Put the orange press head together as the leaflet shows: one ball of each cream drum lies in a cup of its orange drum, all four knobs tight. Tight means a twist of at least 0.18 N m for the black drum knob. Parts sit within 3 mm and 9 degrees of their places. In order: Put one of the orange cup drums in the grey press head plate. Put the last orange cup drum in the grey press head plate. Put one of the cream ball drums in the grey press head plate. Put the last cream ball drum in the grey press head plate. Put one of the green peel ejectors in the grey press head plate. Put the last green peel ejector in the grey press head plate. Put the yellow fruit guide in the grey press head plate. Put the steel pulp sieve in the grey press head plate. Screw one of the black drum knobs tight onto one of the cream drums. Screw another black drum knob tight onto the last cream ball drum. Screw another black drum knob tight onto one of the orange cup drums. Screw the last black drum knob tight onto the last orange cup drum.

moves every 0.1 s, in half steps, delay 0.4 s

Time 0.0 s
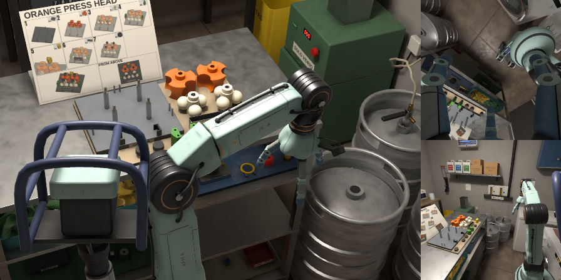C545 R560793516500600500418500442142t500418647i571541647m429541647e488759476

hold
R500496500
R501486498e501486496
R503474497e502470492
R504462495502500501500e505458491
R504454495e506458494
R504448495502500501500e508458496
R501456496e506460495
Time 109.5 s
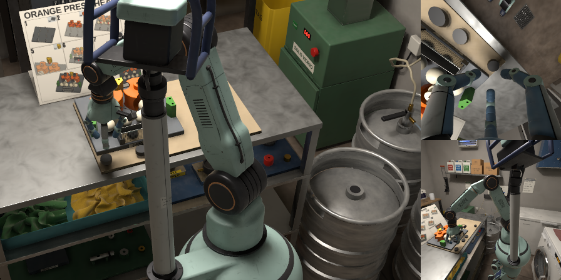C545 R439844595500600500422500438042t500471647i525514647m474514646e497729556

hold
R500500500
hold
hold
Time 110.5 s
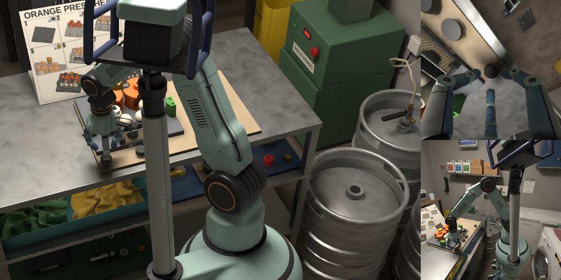C545 R439854595500600500426500432044t500470647i526515647m474515646e492732559

R500522500
R500512500
hold
hold
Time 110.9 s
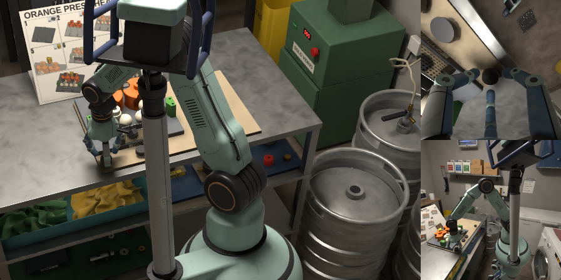C545 R439860594500600500426500432047t500469647i527516647m473515646e489734561

hold
Rt500506500i495497500m504498500
hold
Rt500506500i495497500m504498500
Rt500506500i495497500m504498500
Rt500506500i495497500m504498500
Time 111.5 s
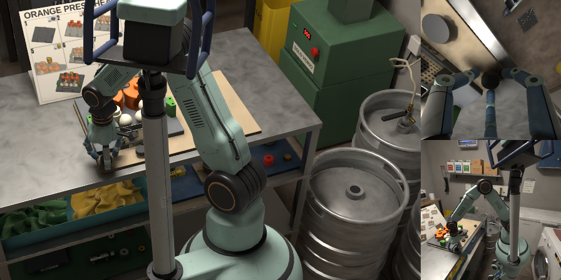C545 R439862594500600500426500432047t500469647i527516647m473515646e488735562

Rt500503500i495497500m504498500
Rt500503498i496497498m503498499
Rt500507496i491495495m508495496
R500496500t500511495i487492493m512493494
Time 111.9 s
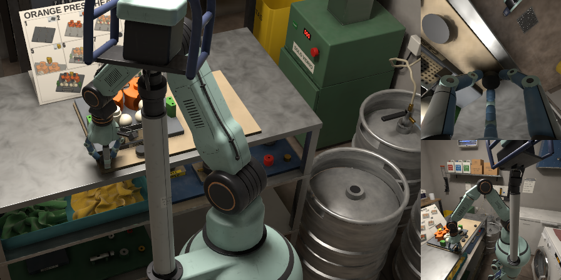C545 R439862594500600500426500432035t500476647i522513647m477513646e488735562

R500488500m512493494
R500468500500498500500
R499440502500494500500
R501418515500480500500
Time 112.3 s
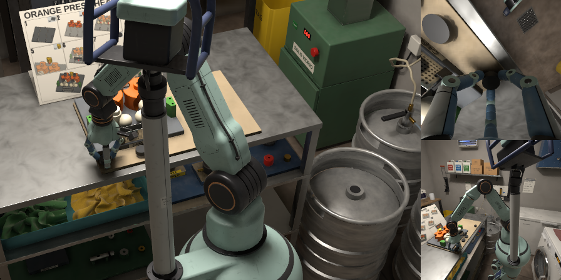C545 R439862594500600500426500432031t500477647i520512647m478512647e488735562

R504410533500460500500
R505414552500442500500
R506426567500428500500
R509442576500418500500
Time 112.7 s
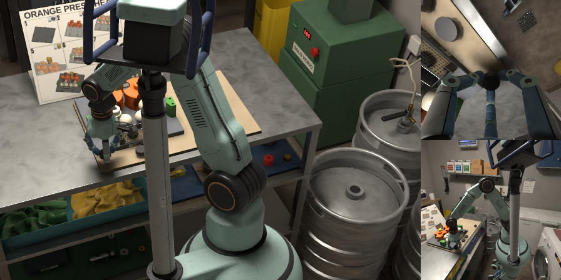C545 R439855595500600500428500431030t500478646i520511646m479512646e491732559

R509470578501416498500
R509488578501416498500
R507498576500416500500
R507504565502426501500
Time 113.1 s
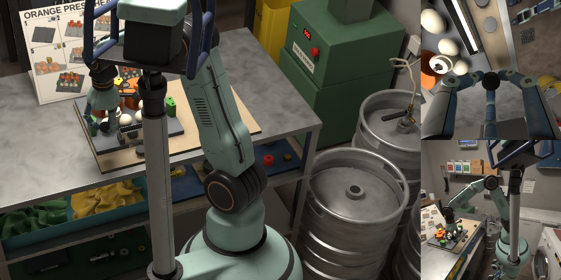C545 R440836605499600500462500408030t500478646i520511646m479512646e498729558

R506508548502444501500
R505510529502464501500
R502510513502482501500
R499508502t500509497i489494496m509494497
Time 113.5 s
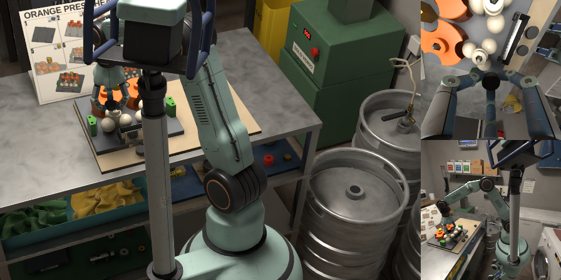C545 R442832622500600499525499403030t500478646i520511646m479512646e496733565

R500506500t500507497i491496496m507495497
R500504500
Ri492495496
Rt500507498
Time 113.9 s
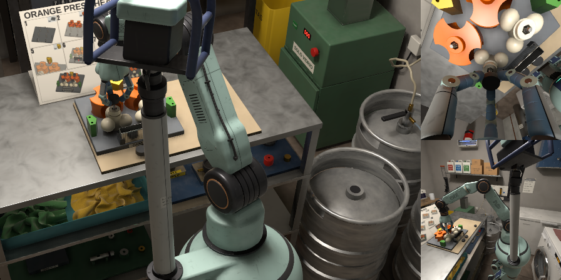C545 R443834629500600500552500415030t500478646i520511646m479512646e495736569

hold
hold
hold
R501504503
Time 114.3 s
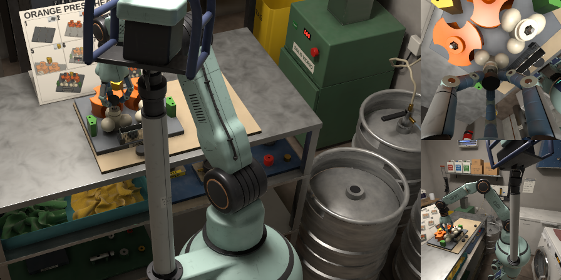C545 R443835629499600500552500415030t500478646i519512646m478512646e495736569

R501506504
R501508503
R502510501
R501512498
